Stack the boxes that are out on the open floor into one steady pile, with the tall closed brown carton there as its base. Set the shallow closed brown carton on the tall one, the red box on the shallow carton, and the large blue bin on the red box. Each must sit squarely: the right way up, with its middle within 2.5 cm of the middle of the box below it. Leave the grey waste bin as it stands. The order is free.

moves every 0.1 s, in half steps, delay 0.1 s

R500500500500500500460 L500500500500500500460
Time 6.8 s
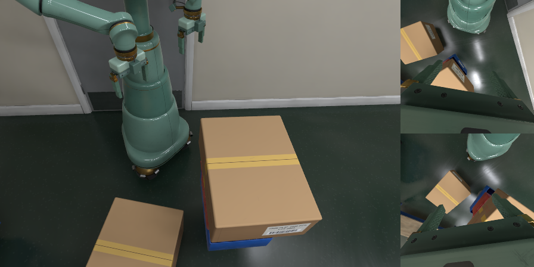C550 R449651423500600501564499577110e384563421 L500647486501600500563500577110e483587557

R508492491500504493460 L513492498496502501460
R523480478500510483460 L536478491491504502460
R542464459500518470460 L564462485482506503460
R555452444499524458460 L587448480475506504460
R564442435500526450468 L600440477472508503469
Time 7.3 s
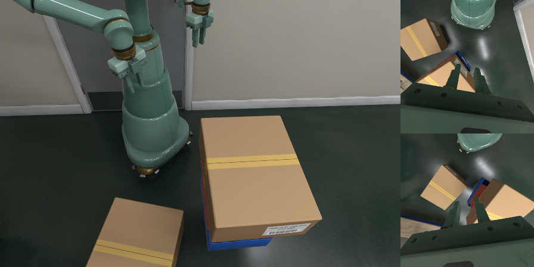C550 R455646417516599500570489571022e382560420 L509641484499600491566508575019e487587558

R569436429499528446500 L606436475471508504500
R569434426499530446500 L606436475471510504500
R568434424499530446500 L608434474471510504500
R568432424499530446500 L610434473469510506500
R567432425499530446500 L608434474469508506500
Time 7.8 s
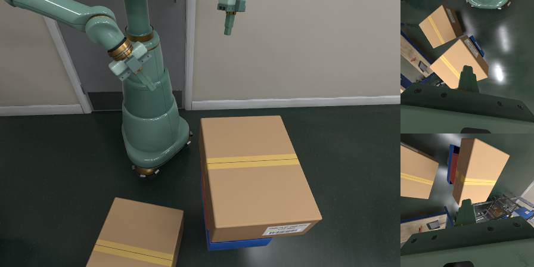C550 R473629398557581490573455552000e376556418 L537624477494594466571529564000e504584560

R567430423500532443500 L609432476468508504500
R564430422498532444500 L609432476470508503500
R561430422498530444500 L606432475471508504500
R560428420498530444500 L609430476469510506500
R557430423498530447500 L605432477470508503500
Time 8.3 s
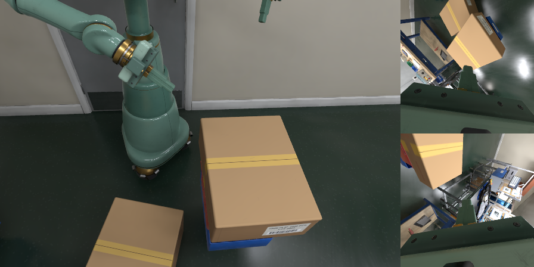C550 R490611378584546470554423534000e380562422 L565606471486580442574547548000e522575556

R553434428500530450500 L599436479471508502500
R542444439500526457500 L582446483477506502500
R531458454499520468500 L560460487482504503500
R518476474498512481500 L534476492491502502500
R507488490500506490500 L513490498
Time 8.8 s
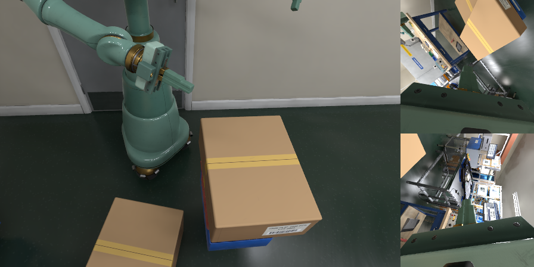C550 R501598362586515452530408525000e393570426 L586593467479566428575558532000e536560547

L500498500499500498500
hold
L498500501
hold
R500502500 L500502500
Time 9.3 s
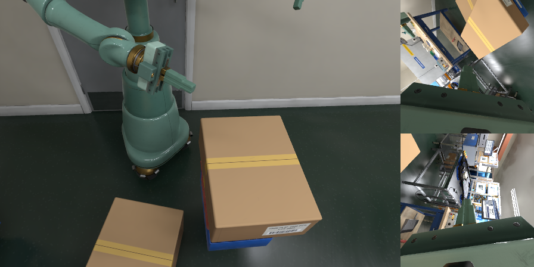C550 R502597362586513450528407524000e395571427 L587592466480565427575558531000e537559546

R500506500e499504498 L500506500e499506498
R498512501e499512498 L498512501e500514500
R498520501e499522498 L498520501e501522502
R500526500e500528500 L500526500e502528503
R500532500e500536500 L500532500e502534503
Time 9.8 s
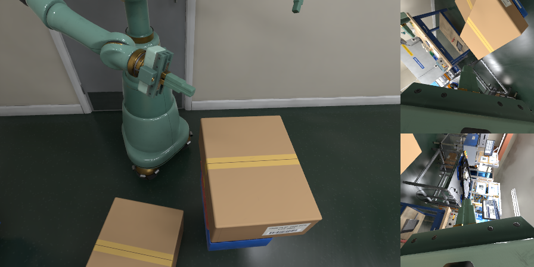C550 R501600362586513450528407524000e395573427 L587595466480566427575558531000e537561546

R500538500e500540500 L500538500e501540502
R498546501e500542500 L498544501e501544502
R500550500e503542498 L498550501e501544502
R500550500e503542498 L500552503e501544502
R500546500e500542497 L501548502e501544502
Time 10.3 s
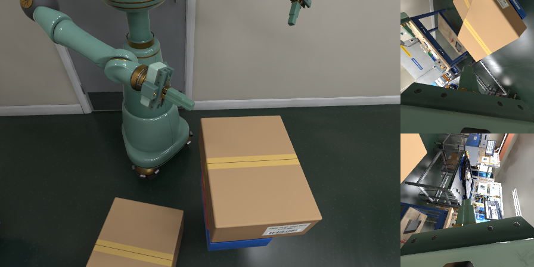C550 R502612362586513450528407524000e395583426 L587607466479566427575558531000e538572547

R498544501e499542498 L500544500e501544502
R498540501e498544501 L500540500e502544503
R498538501e498544501 L498538501e502544503
R500542500e500544500 L498540501e501544502
R500544500e502542499 L500544500e501544502
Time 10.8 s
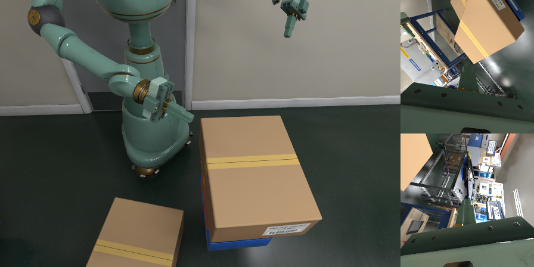C550 R501624362586513450528407524000e395594426 L587619466480566427575558531000e538583547

R500542500e500544500 L500542500e503544500
R500542500e500544500 L500542500e502544503
R500542503e500544500 L498542501e502546503
R500540503e500544500 L498540501e502544503
R500538500e498544501 L498540501e501544502
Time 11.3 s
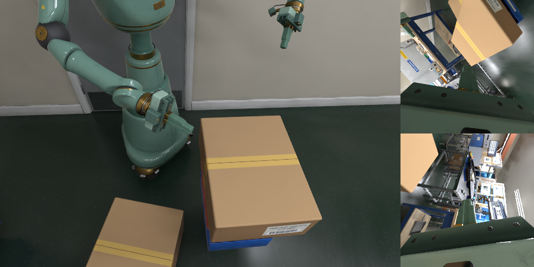C550 R502635362586513450528407524000e395606426 L587630466480566427575558531000e539595548

R500540500e500544500 L500540500e503544500
R500540500e499544498 L500540500501500502500e504546502
R498544501e499546498 L500544500e502548503
R498544501e498548501 L498546501e504550505
R498542501e500548503 L498542501e502550506
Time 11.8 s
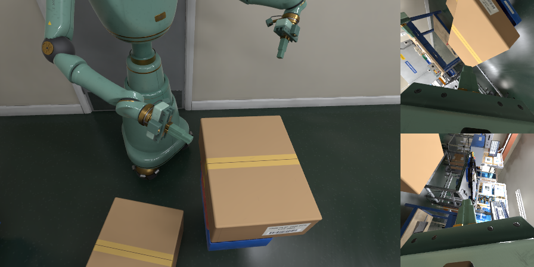C550 R502646362586513450528407524000e395617426 L587641466479566428575558532000e539607548

R500542500e500544500 L501542502e504548505
R500544500e500546500 L501544502e502550503
R500546500e500546500 L500544500e504550505
R500546503e498548501 L500542500e504550505
R500544500e500546500 L500544500e504550505
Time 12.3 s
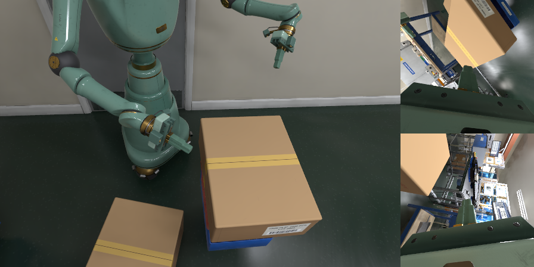C550 R502658362586513450528407524000e395630426 L587653466479566428575558532000e540620549

R500540500e500546500 L498542501e504550505
R500542500e500546500 L498544501e505550506
R498544501e498546501 L498544501e505550506
R500540500e498546501 L500540500e505548506
R500538500e500546503 L500538500e506548505
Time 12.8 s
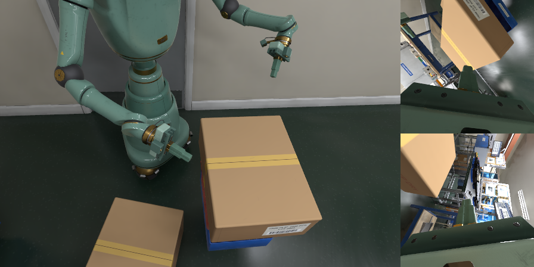C550 R502670362586513450528407524000e395642426 L587665466479566428575558532000e541633551

R500542503e500546500 L500542500e505548506
R500544503e498546501 L498544501e506548508
R500544500e500546500 L498544501e506548508
R500538500e500546500 L500540500e508548507
R500540500e498546501 L500540500e508548507
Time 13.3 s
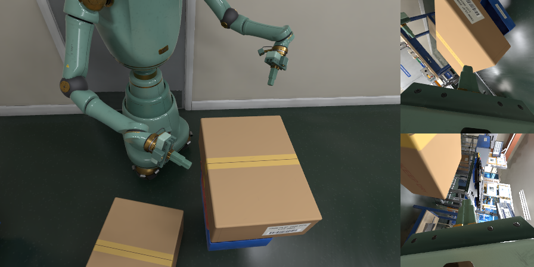C550 R502681362586513450528407524000e395654427 L587676466479566428575558532000e543646553

R498542501e498546501 L500540500e509548508
R500542500e500546500 L498542501e508548511
R500540500e500546500 L498542501e508546511
R501536502e498546501 L498538501e511544512
R498530501e498546504 L500532500e514542512
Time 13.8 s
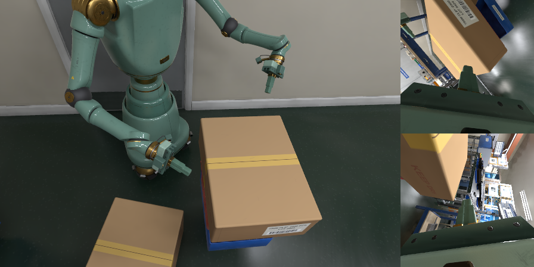C550 R502692362586513450528407524000e395666427 L587687466479566428575558532000e545658555

R498526501e498544504 L500524500e514538512
R500518500e498532501 L498518501e511528512
R501510502e499518498 L498512501e510514510
Re499506498 Le506502508
L500500500
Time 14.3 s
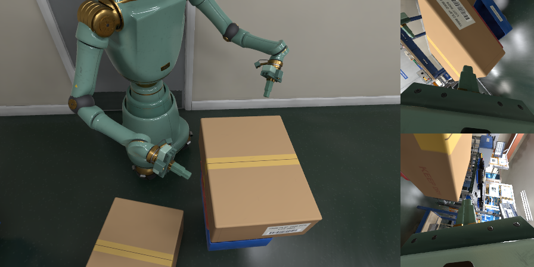C550 R502697362586513450528407524000e394676428 L587692466479566428575558532000e548666558

hold
hold
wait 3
L498498501
R498498501e496506495 L498498501499500498500e504508505
Re495512496 Le506514505
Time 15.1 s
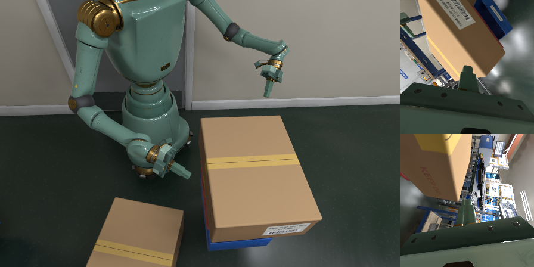C550 R502697362586513450528407524000e394676428 L587692466479566428575558531000e549666558

Re496518498 L500500500e508518504
R500498500e497520500 Le511516504
R500498500497498500500e497524500 Le514520505
R500496500e496528498 Le514522505
R501498502500500500500e496530498 L500498500e516526505
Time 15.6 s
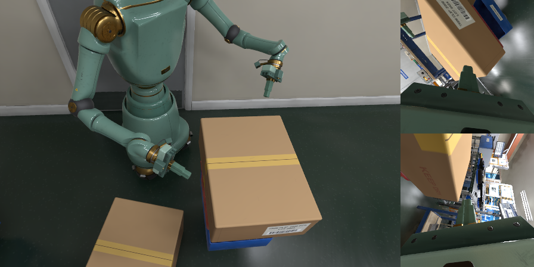C550 R502697362586512451528407525000e393680427 L587692466480566427575558531000e551670560

Re496534498 Le519526506
Re496536498 Le521528504
R498498501e496538495 Le522530506
Re496538495 L500496500e524530505
Re498540494 Le525530504
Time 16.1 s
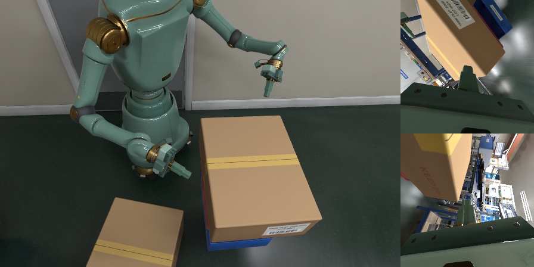C550 R502697362586513450528407524000e392689426 L587692466480566427575558531000e556677562

R501496502e500540493 Le525528504
Re501538492 Le525528504
Re500538490 Le525526504
Re500536490 Le526526501
R500500503e502536489 Le526526501
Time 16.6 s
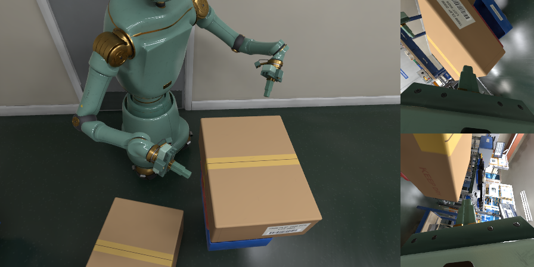C550 R502697362586513450528407524000e392699424 L587691466480566427575558531000e563685563

Re500536487 Le527526500
Re501536484 Le527524500
Re502534483 L500500500e527524500
Re502534483 Le526524498
R501500502e502532483 Le528522497
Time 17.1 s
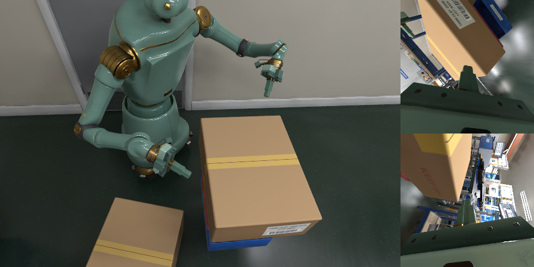C550 R502697362586513450528407524000e392709421 L587691466480566427575558531000e570691563

Re503532480 L498500501e528522497
Re503532480 Le528522497
Re503530478 L500500500e528522494
Re502526479 L500500500e525518494
R498500501e502520483 Le519514496
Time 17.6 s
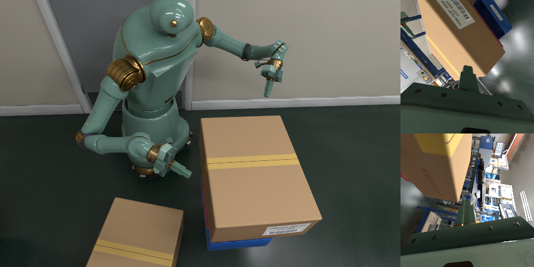C550 R502697362586513450528407524000e393717415 L587692466480565427575558531000e577697562

R498500501e502516489 L501500502500500500500e515510496
Re503512490 Le512508496
R501502502
R501502502498498501500e501508494 Le508506497
Re501506494 L498502501
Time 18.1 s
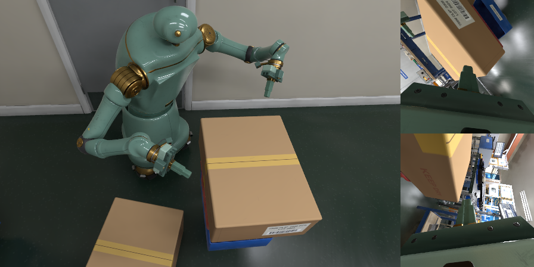C550 R502697362586512450527407524000e393721412 L587692466480566427575558531000e580700561

R500502500500500500500
hold
L498498501
hold
hold
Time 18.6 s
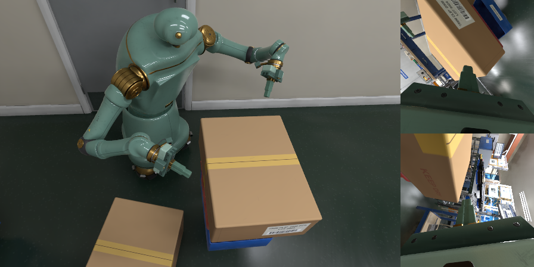C550 R502697362586512451527407525000e394722412 L587692466480565427575558531000e581700561

R503502500 L510502477
R508504501503500500500 L525506449501500502500
R514508502504502499500 L540512420
R519510506504502499500 L550514403498498501500e507506395
R519510506504502499500 L554514392498498501500e501502384
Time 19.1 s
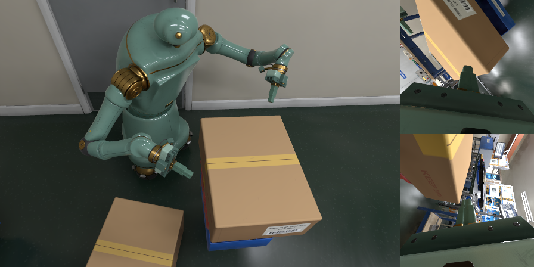C550 R504698362586513451527407523000e396723411 L592693457479566428575559531000e583701551

R521510504504502499500 L557514385498498501500e497490380
R522510506506502501500 L558516384498498501500e493476380
R520510507506502501500 L561514385498498501500
R519508506504502499500 L557514390498498501500
R518508504504502499500 L552512399498496501500
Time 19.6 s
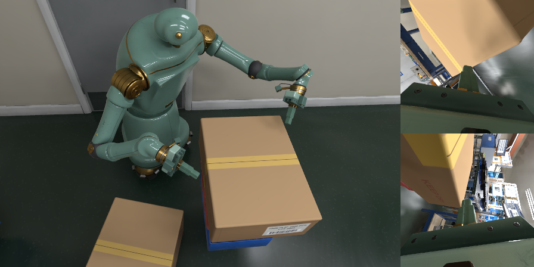C550 R510701364585516450528406518000e403728412 L607697428477565427573561531000e582695520

R515506506 L542510419
R511504504 L528506444
R505502504502500499500 L514502472
hold
hold
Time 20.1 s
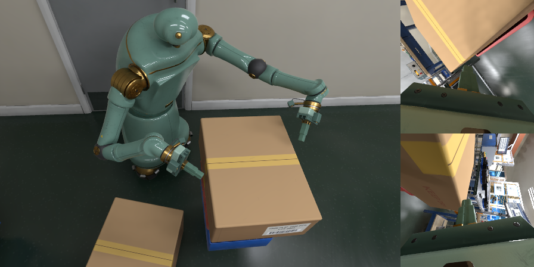C550 R513703365585516449528405516000e408731412 L616700410476564427572562531000e577677499

L502498499
hold
hold
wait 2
R498498501 L500498503
hold
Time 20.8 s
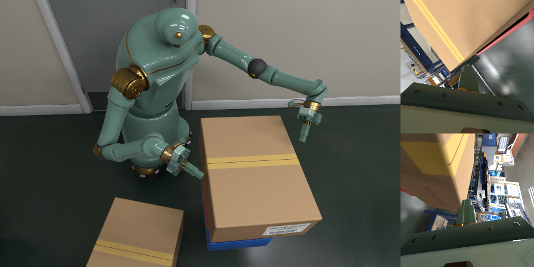C550 R513703365585516449528405516000e408731412 L617700409477564427572562532000e577677498

hold
R498498501 L498498501
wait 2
R500522500 L498522504
R500544497 L498548504
R502558496 L499566506
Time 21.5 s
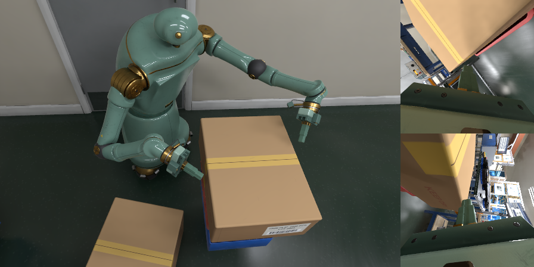C550 R513706365585516449528405515000e408731413 L616703410477564427572562532000e577679499

R503560498 L498564504
R504556499 L496558505
R507544500 L494546502
R510524503 L492526499
R509510506 L488508497
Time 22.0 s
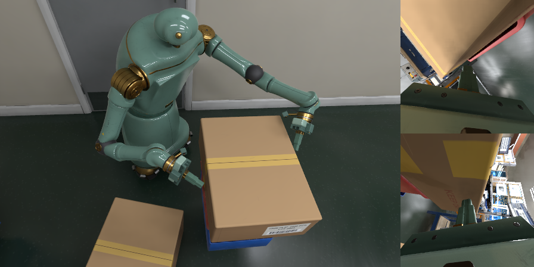C550 R515719364585516449528405516000e406734421 L616718410477564427572562532000e576688501

R508500507e507502500 L488500497
R506498505 L490498497
R506498505 L492500496
R508500504 L489500496
R508500507 L485500494
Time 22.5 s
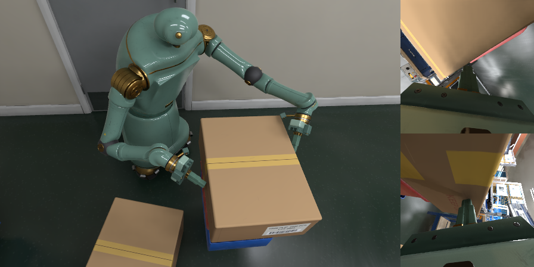C550 R517720366585516449528405516000e408736422 L614718410478564427572561532000e575690501

R509500508 L484500492
R511502512 L480498487
R514502515 L477498482
hold
hold
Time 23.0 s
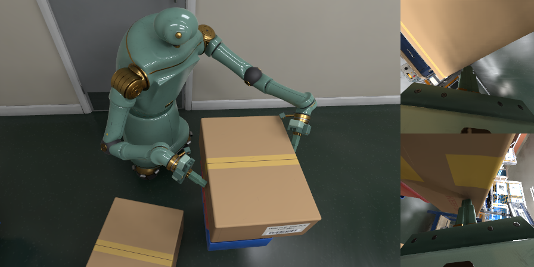C550 R518720366583516447528405516000e411737424 L614718409480565427573560533000e575692502

L476498485
hold
hold
R517502512 L474498485
R520500513 L472498483
R518492514 L472488483
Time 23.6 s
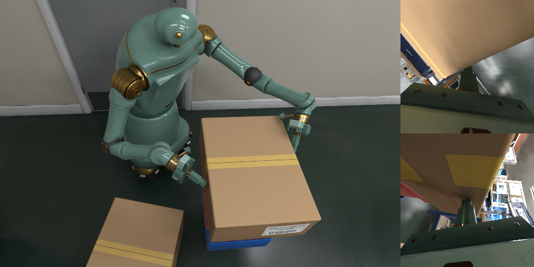C550 R518720366583516447528405516000e411738425 L614718409480565427573560534000e575692502

R518482514 L471478482496506505500
R518464514 L471460482
R516444515 L471440482
R515430516 L471424484
R515432516 L469426486
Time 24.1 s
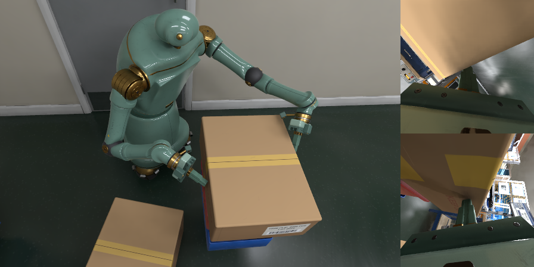C550 R518717366582519447531406514000e413737422 L614715409481567428573559535000e576690502

R516444515 L471438484
R518454514 L472448483
R516466515 L471460484
L471468484
hold
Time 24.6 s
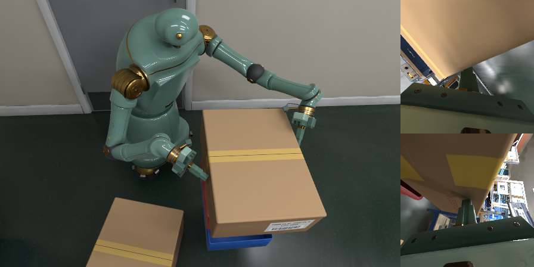C550 R518707366582519447531406514000e416736417 L614706409481567429573558535000e577686501

hold
R509482508500494493500 L462476476
R500482500501494494500 L452476469
R490482490504496495500 L439474458
R484482485505496494500e474478475 L430474453
R472482476505496494500e461472474 L418474444
